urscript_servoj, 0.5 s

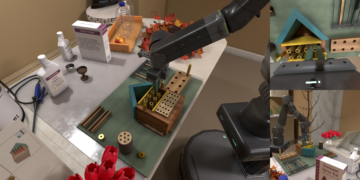R joints 13 32 92 0 56 26, 489 -164 131, -1 0 -100, -62 -78 0, 14. Torso joints 380. Camera 610 354 671, -3 -69 -73, -100 7 -2
servoj([0.2233, 0.5625, 1.6136, 0.0003, 0.9705, 0.4475])
rq_move(223)
set_torso([0.380])

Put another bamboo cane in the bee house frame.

servoj([0.2273, 0.5655, 1.6168, 0.0038, 0.9632, 0.4415])
rq_move(188)
